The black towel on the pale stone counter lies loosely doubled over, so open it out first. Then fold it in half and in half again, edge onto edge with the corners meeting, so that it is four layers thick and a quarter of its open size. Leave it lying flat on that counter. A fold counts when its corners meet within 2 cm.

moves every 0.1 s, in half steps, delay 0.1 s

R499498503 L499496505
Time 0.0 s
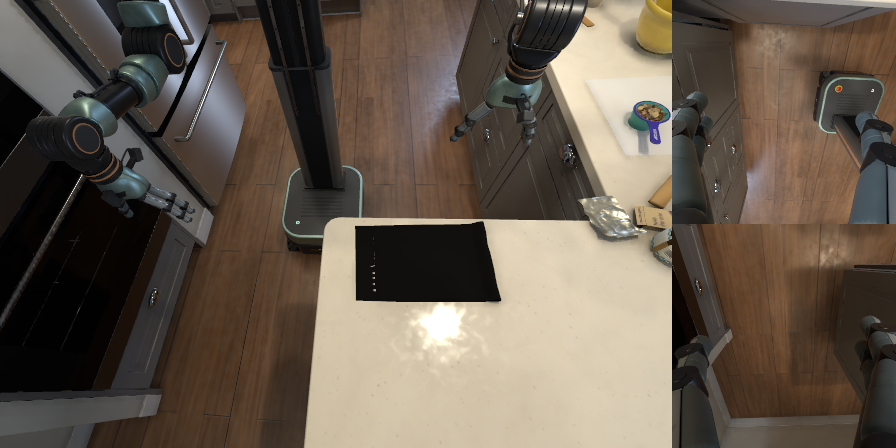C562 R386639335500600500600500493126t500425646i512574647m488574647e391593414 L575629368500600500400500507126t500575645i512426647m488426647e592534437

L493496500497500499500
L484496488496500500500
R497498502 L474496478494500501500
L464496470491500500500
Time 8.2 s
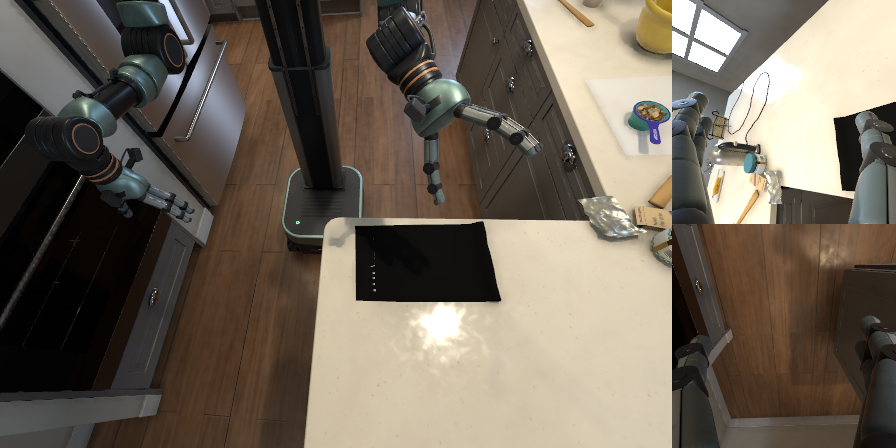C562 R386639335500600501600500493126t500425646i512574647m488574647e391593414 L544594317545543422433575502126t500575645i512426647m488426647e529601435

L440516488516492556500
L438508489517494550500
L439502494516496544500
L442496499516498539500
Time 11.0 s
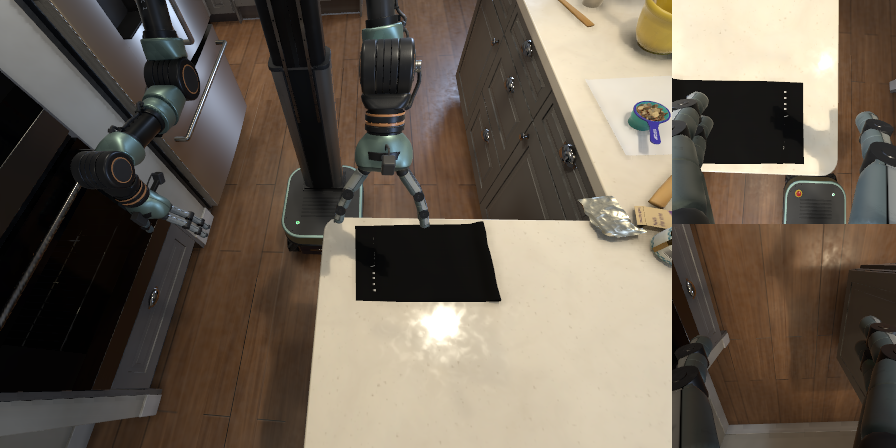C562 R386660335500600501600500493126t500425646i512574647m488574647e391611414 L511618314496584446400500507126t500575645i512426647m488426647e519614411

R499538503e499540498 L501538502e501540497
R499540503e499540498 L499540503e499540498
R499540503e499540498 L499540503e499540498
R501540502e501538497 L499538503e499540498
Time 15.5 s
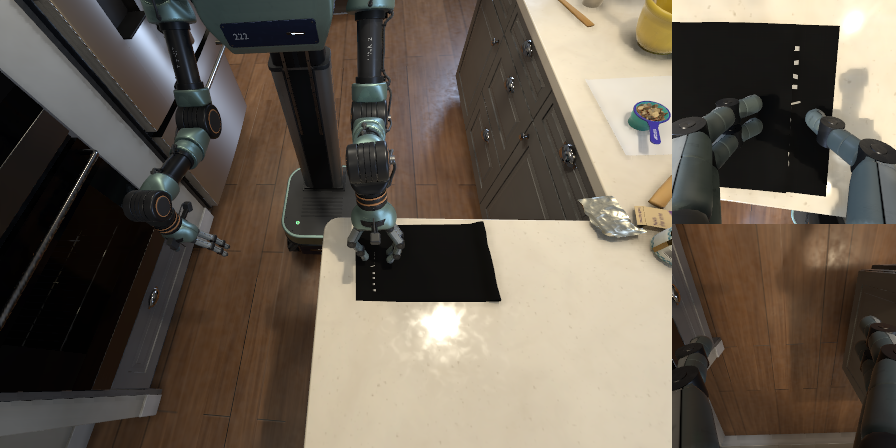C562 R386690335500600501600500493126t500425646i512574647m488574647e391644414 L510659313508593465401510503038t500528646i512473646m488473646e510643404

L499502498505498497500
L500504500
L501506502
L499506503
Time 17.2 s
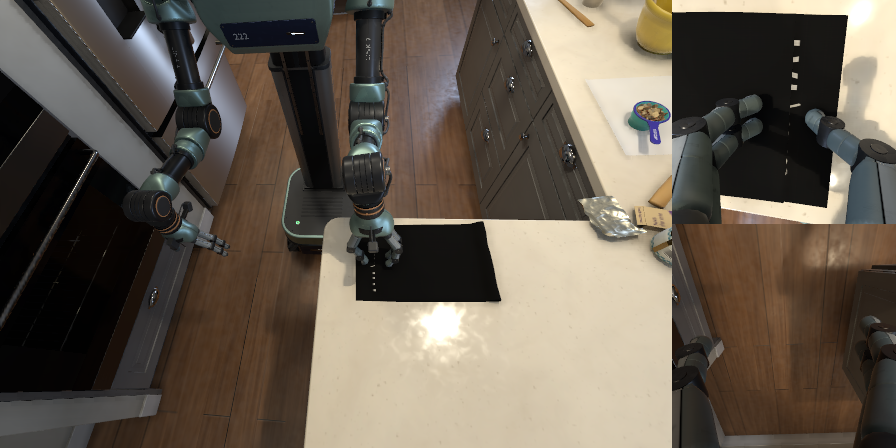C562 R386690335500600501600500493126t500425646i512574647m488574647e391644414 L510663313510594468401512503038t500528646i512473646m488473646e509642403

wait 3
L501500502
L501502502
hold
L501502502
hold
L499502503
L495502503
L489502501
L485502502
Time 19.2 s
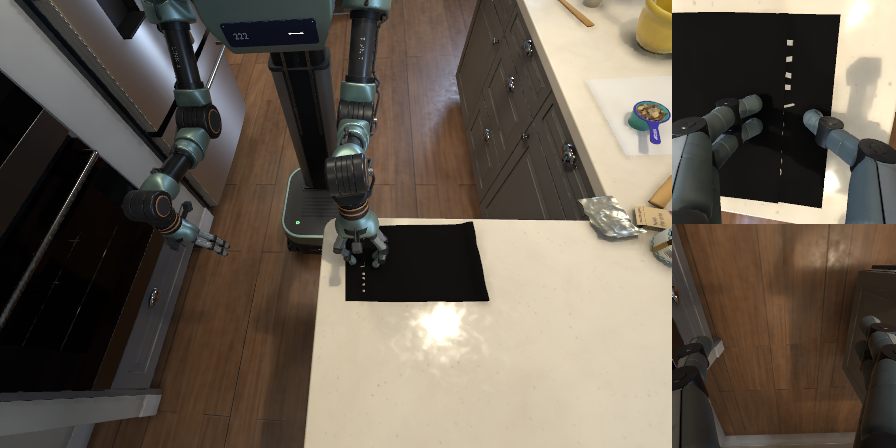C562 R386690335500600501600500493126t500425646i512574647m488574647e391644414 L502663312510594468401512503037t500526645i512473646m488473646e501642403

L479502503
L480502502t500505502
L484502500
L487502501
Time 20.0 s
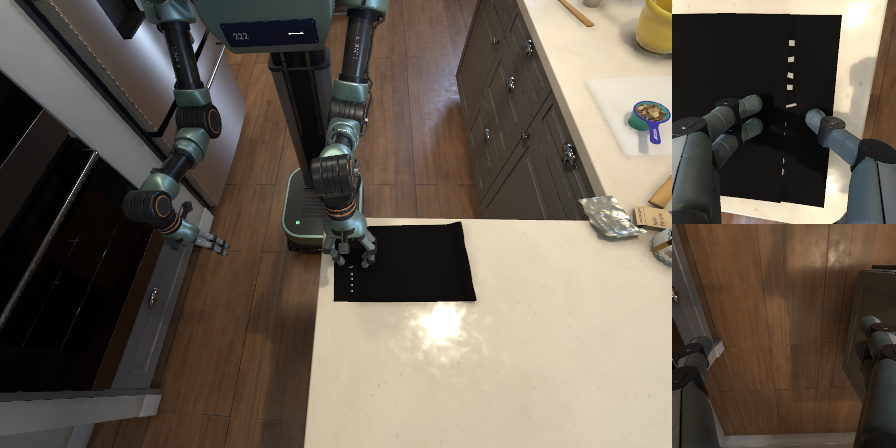C562 R386690335500600501600500493126t500425646i512574647m488574647e391644414 L496663312510594468401512503039t500528646i512473646m488473646e496641403

L505488504508500502500
L510488501513500502500t500500499
L514488501514502504500t500497499
L517492502515500505500t500496499
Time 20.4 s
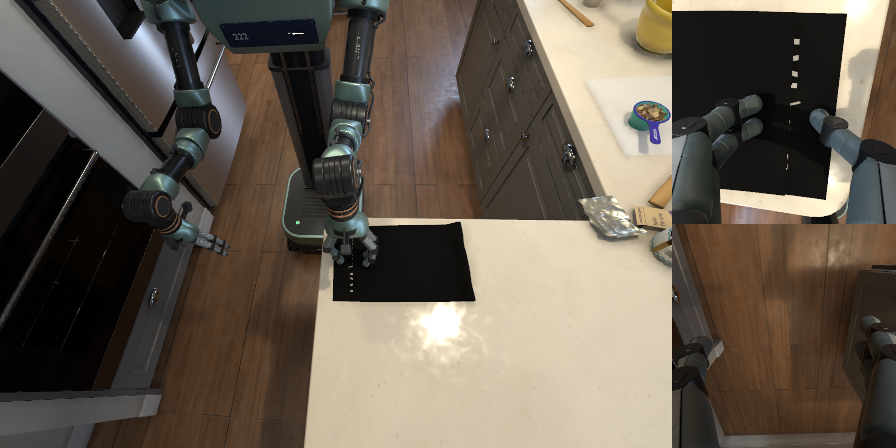C562 R386690335500600501600500493126t500425646i512574647m488574647e391644414 L497662313509596474401511503042t500532647i512473646m488473646e498639400

L522496501516500504500
L521498500516500504500
L518500499517500506500
L518500499516498504500
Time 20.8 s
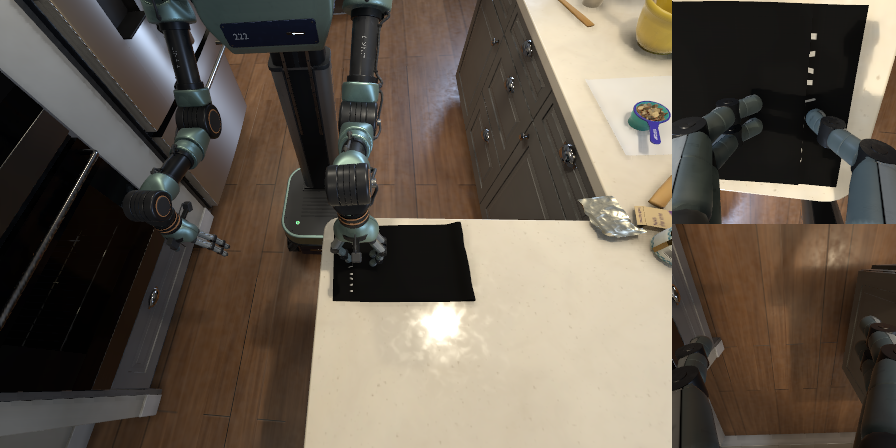C562 R386690335500600501600500493126t500425646i512574647m488574647e391644414 L501661313506599485400507505039t500529646i512473646m488473646e504636394

L519500501514498504500
L514500501512500505500
L510500501509500504500
hold
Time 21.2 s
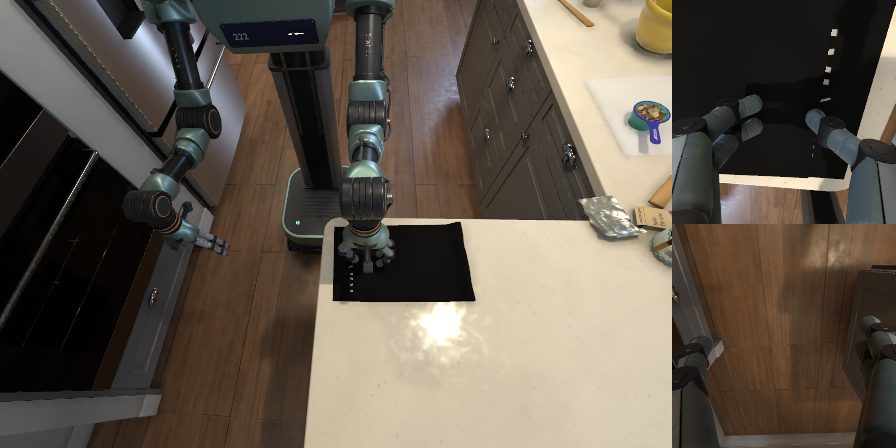C562 R386690335500600501600500493126t500425646i512574647m488574647e391644414 L505662312502600497400503504039t500528646i512473646m488473646e508631389

hold
hold
L499500503
L499502503
L499504503
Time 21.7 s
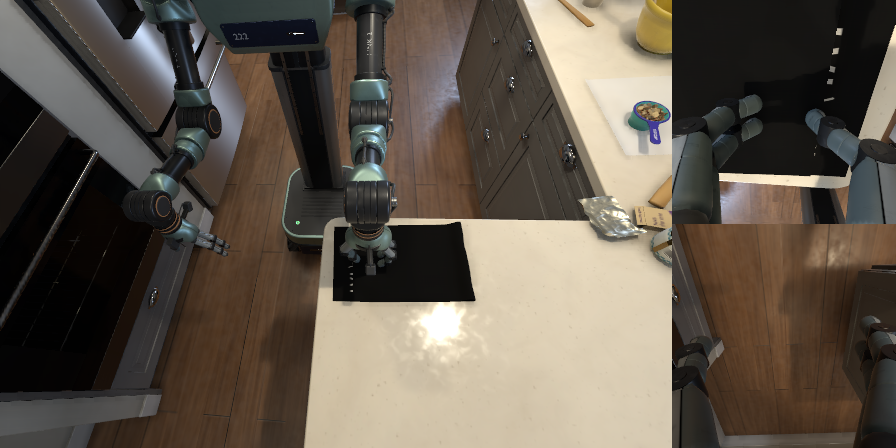C562 R386690335500600501600500493126t500425646i512574647m488574647e391644414 L505662312502600499400502504039t500528646i512473646m488473646e509631388

L501504502
L502504503
L500504504
L499504503
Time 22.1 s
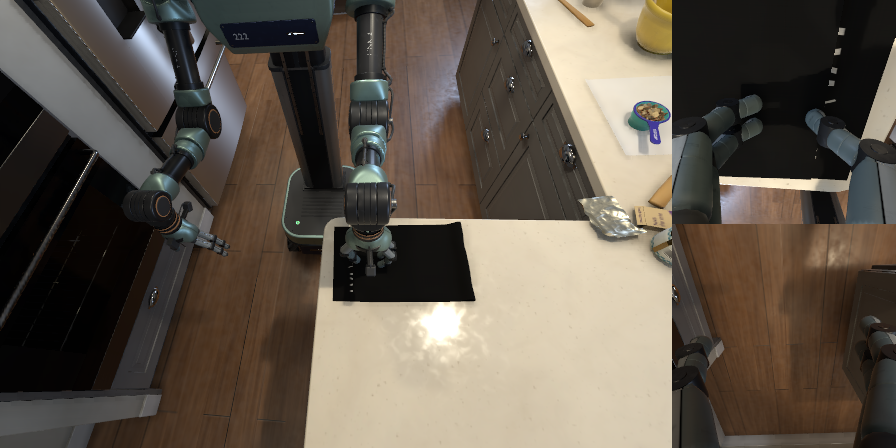C562 R386690335500600501600500493126t500425646i512574647m488574647e391644414 L506663312502600499400502504039t500528646i512473646m488473646e509631389

L501502502
L501504502
hold
L501504502
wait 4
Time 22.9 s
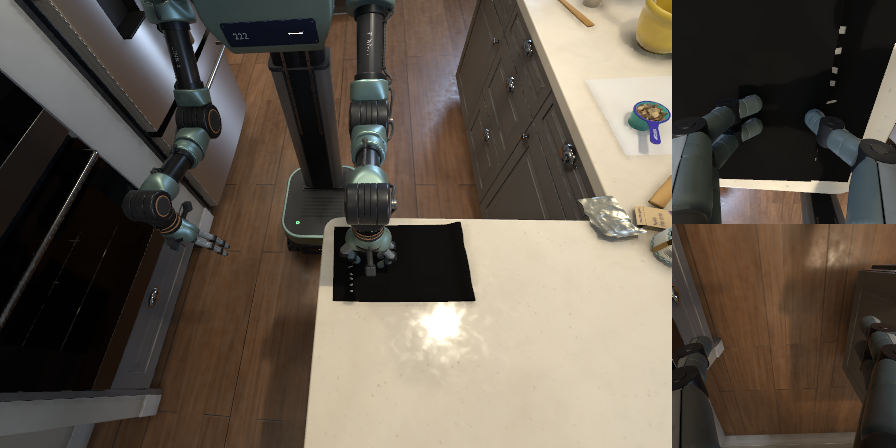C562 R386690335500600500600500493126t500425646i512574647m488574647e391644414 L505664313501600499400501504038t500528645i512473646m488473646e509631389

hold
Lt500496500i500505500m500505500
hold
Lt500496500
Lt500496500i500505500m500505500
Lt500496500i500505500m500505500
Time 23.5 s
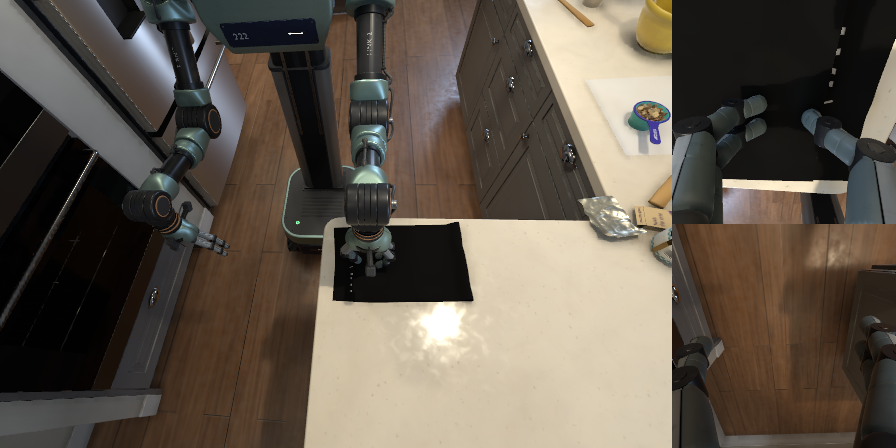C562 R386690335500600501600500493126t500425646i512574647m488574647e391644414 L505664312501600499400501504031t500525645i512477647m488476647e509631389

Lt500496500i500505500m500505500
Lt500496500i500505500m500505500
Lt500496500i500505500m500505500
Li500505500m500505500
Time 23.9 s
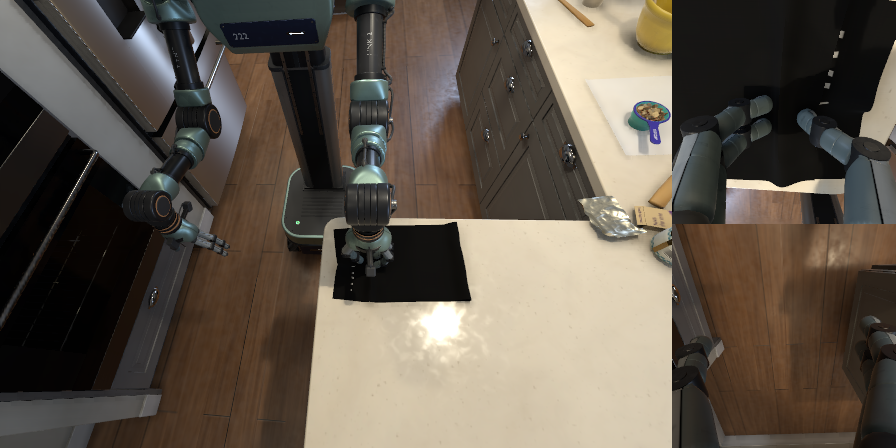C562 R386690335500600500600500493126t500425646i512574647m488574647e391644414 L505664312502600499400502504021t500520645i512483647m488482646e509631389

Lt500497501i500505500m500505500
L499506503t500497501i500505500m500505500
Lt500496500i500505500m500505500
L502504503t500496500i500505500m500505500
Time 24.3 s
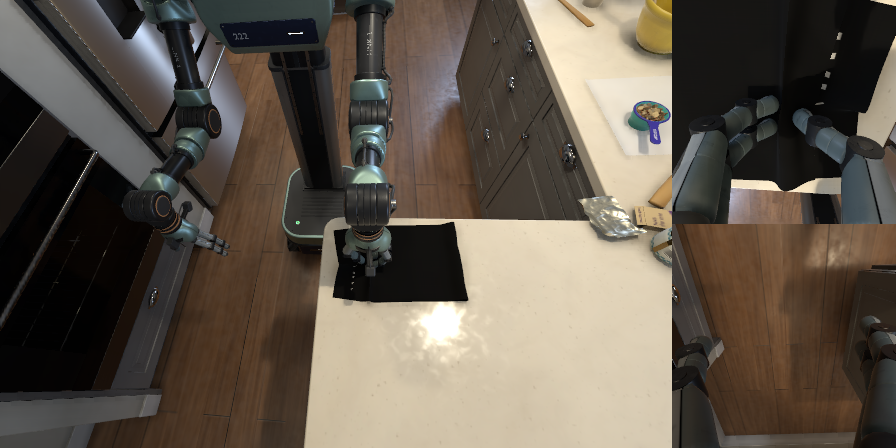C562 R386690335500600500600500493126t500425646i512574647m488574647e391644414 L505664312502600498400502504013t500517645i512487647m488487646e509631389

Lt500496500i500505500m500505500
Lt500496500i500506500m500505500
Lt500500501i500506500m500505500
Lt500501500i500506500m500505500
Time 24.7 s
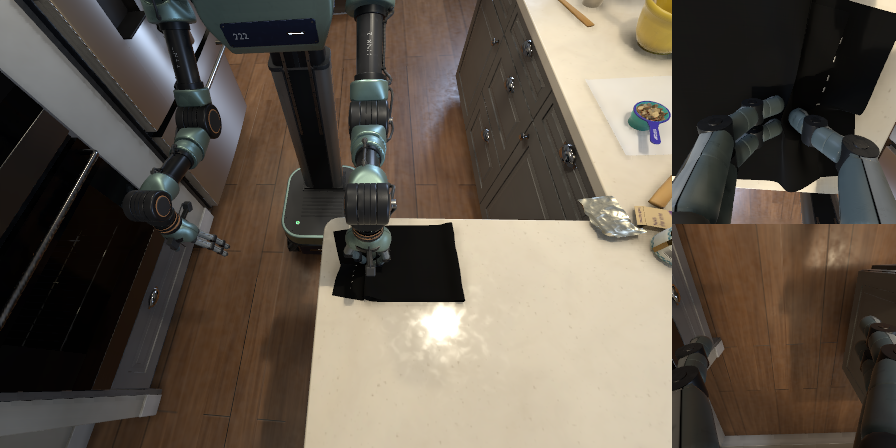C562 R386690335500600501600500493126t500425646i512574647m488574647e391644414 L505664312502600498400502504003t500513645i512493647m488492647e509631389

Li500506499m500505500
Li500506499m500506500
L499506503t500497499i500503498m500502499
Lt500493498i500505498m500504498
Lt500490497i500506497m500505497
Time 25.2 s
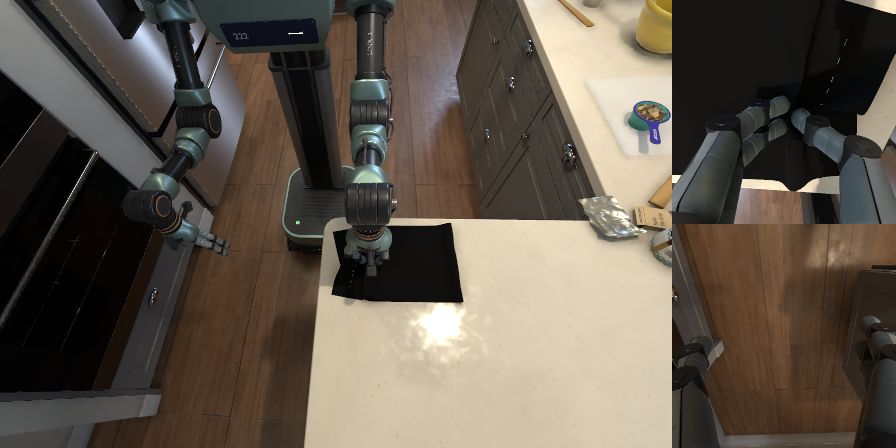C562 R386690335500600500600500493126t500425646i512574647m488574647e391644414 L506664312502600498400502504002t500515646i512497647m488496647e509631389

hold
hold
L501496502497500499500
L501492502496500500500
L501484502493500500500
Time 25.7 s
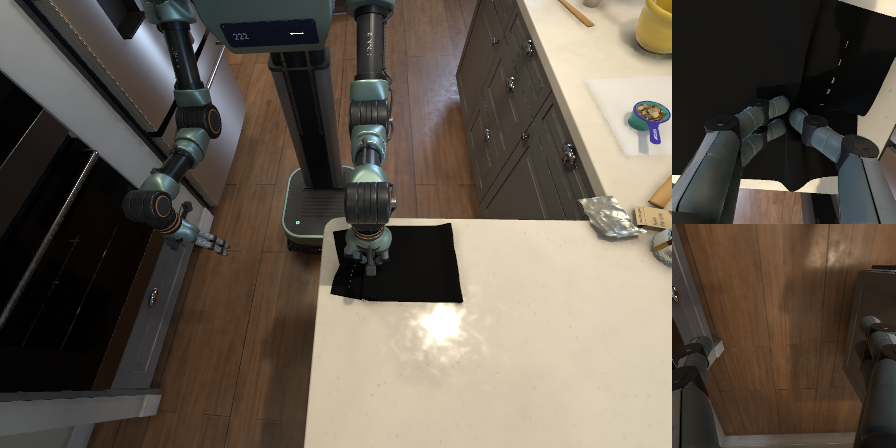C562 R386690335500600501600500493126t500425646i512574647m488574647e391644414 L506663312502600497400502504000t500513646i512497647m488495647e509632389

L502476503488500500500i500507497
L501472506487500501500
L503472505487500501500
L502472503488500500500
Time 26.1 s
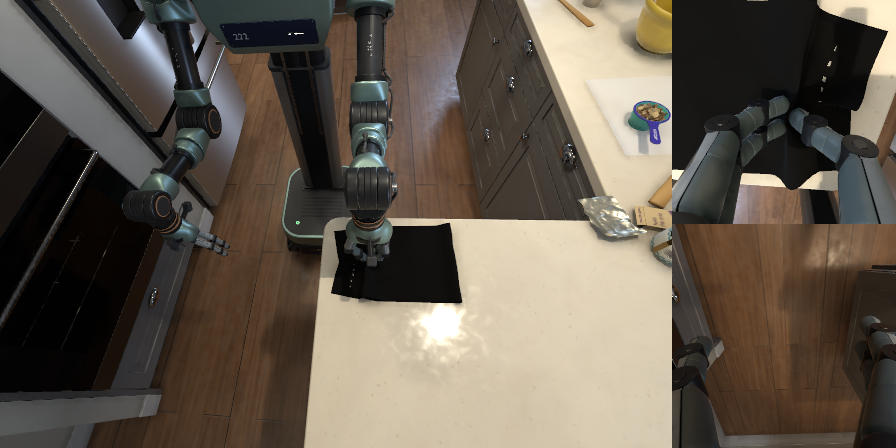C562 R386690335500600501600500493126t500425646i512574647m488574647e391644414 L506659313501599489400502504000t500513646i512497647m488495647e510634391

L502476503488500500500
L501480502491500500500
L501484502494500501500
hold
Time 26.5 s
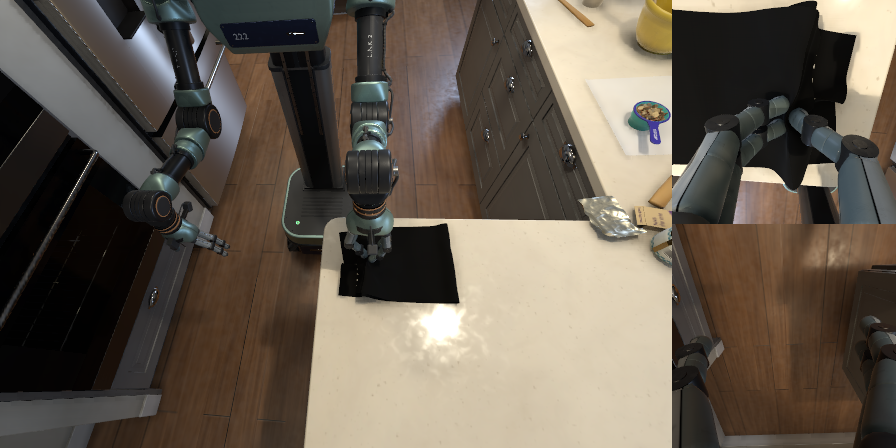C562 R386690335500600501600500493126t500425646i512574647m488574647e391644414 L506654312501598481400502504000t500513646i512497647m488495647e510635393

hold
L499498503499500498500
hold
hold
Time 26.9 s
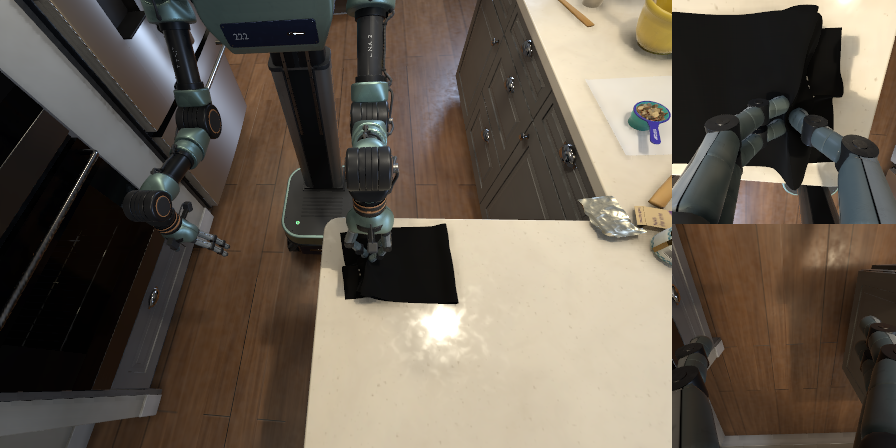C562 R386690335500600501600500493126t500425646i512574647m488574647e391644414 L506654312502598480400502504000t500513646i512496647m488495647e510636393

hold
L501502502503500501500
L501506502505500501500
L501512502507500500500
L501516502509500500500
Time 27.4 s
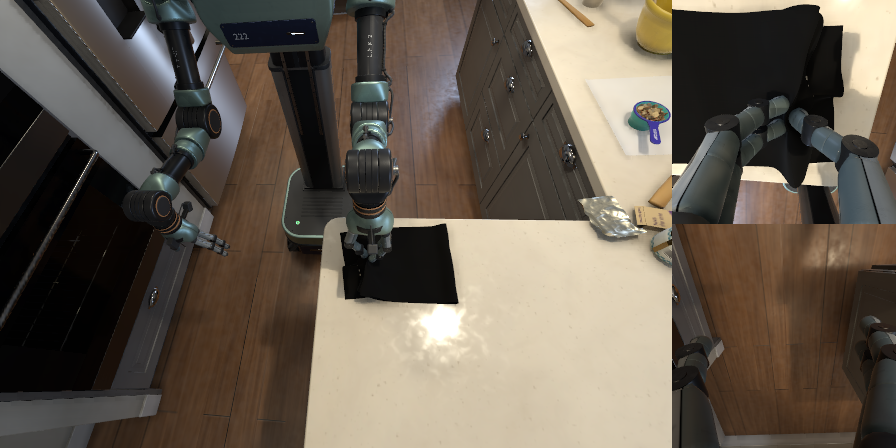C562 R386690335500600501600500493126t500425646i512574647m488574647e391644414 L506654313501598482400502504000t500513646i512497647m488495647e510635393

L501518502510500501500
L501520502512500500500
L502520503512500500500
L499518503510500501500
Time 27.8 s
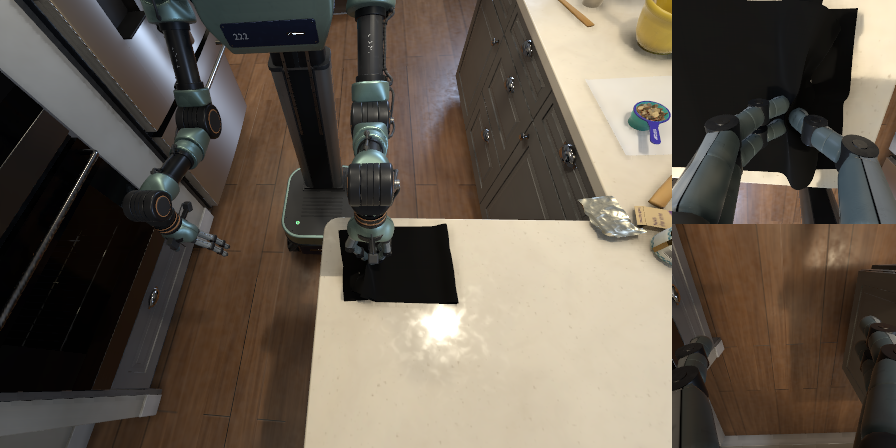C562 R386690335500600501600500493126t500425646i512574647m488574647e391644414 L507659313501599490400502504000t500513646i512497647m488495647e510634391

L501514502507500500500
L500510500504500500500
Lm500506497
hold
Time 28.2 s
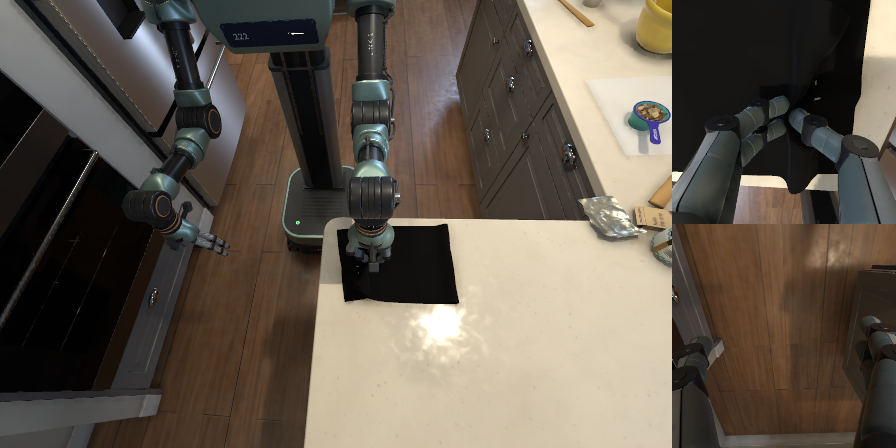C562 R386690335500600500600500493126t500425646i512574647m488574647e391644414 L507662313501600496400501504000t500513646i512497647m488495647e510632390

L499498503
hold
hold
hold
hold
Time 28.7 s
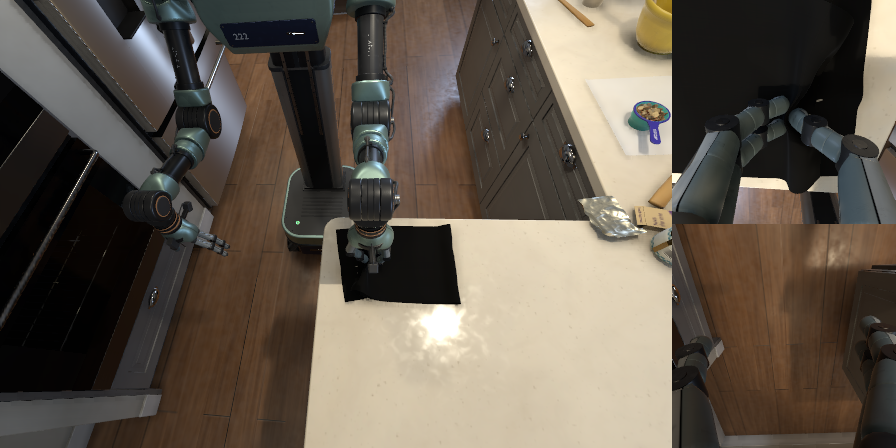C562 R386690335500600501600500493126t500425646i512574647m488574647e391644414 L506663313501600496400501504000t500513646i512497647m488496647e510632390

L501500502
hold
L501500502
L499500503
L499502503
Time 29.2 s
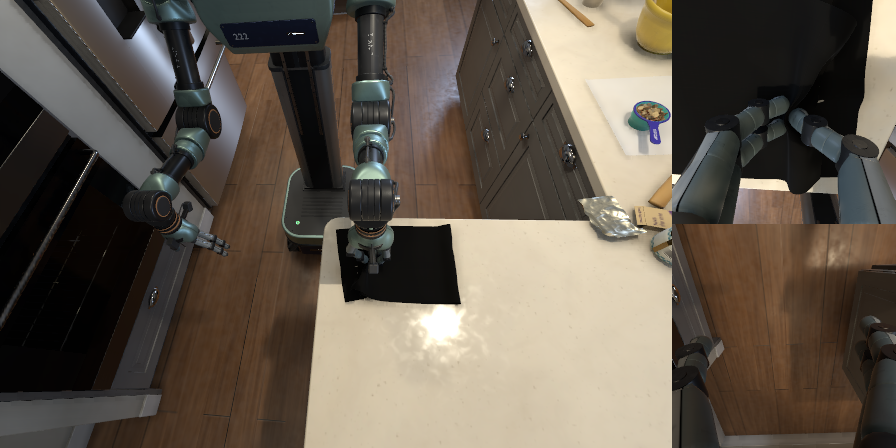C562 R386690335500600501600500493126t500425646i512574647m488574647e391644414 L506663313501600496400501504000t500513646i512497647m488496647e510632390

hold
hold
L501500502
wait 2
L499500503
hold
Lt500498498i500499498m500498499
Lt500510500i500484500m500484501
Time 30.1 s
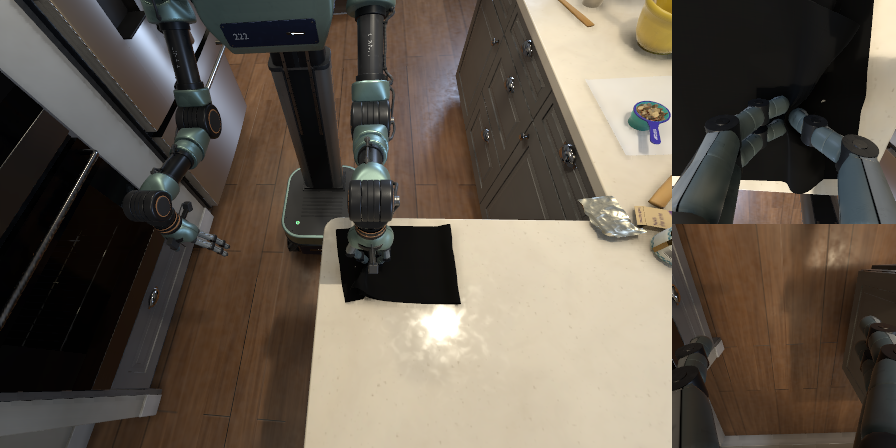C562 R386690335500600501600500493126t500425646i512574647m488574647e391644414 L506664313501600496400501504000t500513646i512496647m488496647e510632390

Lt500518500i500477499m500476500
Lt500519500i500475500m500476500
Lt500516500i500484500m500479500
Lt500511500m500485499
